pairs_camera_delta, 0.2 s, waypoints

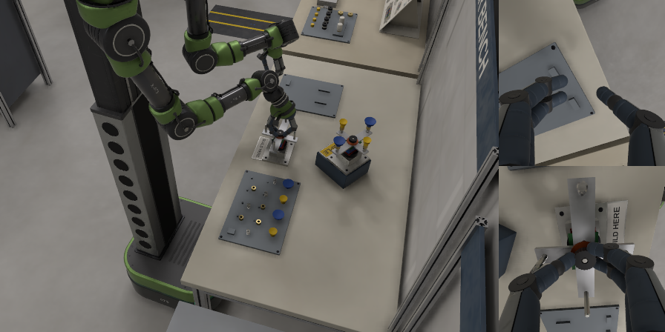R 116 -123 1758, -1 65 76, -96 -23 18, 16, tips 0 -15 144, 12 15 145, -12 20 147. L 91 -390 1976, -1 64 77, -66 -58 48, 36, tips 0 27 145, 12 -26 147, -12 -26 146. Base. Camera 1374, 1 -65 -76

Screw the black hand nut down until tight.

R: position x=+0 y=+3 z=+3 rotation rx=-0.1 ry=+9.3 rz=+11.1 grip=-15 thumb thumb_x=+0 thumb_y=+29 thumb_z=-17 index index_x=+0 index_y=-23 index_z=-11 middle middle_x=+0 middle_y=-30 middle_z=-13 | L: position x=+0 y=+0 z=+0 grip=-1 thumb thumb_x=+0 thumb_y=+0 thumb_z=+0 index index_x=+0 index_y=+0 index_z=+0 middle middle_x=+0 middle_y=+0 middle_z=+0 | base forward=+0 left=+0 turn_left=+0.0
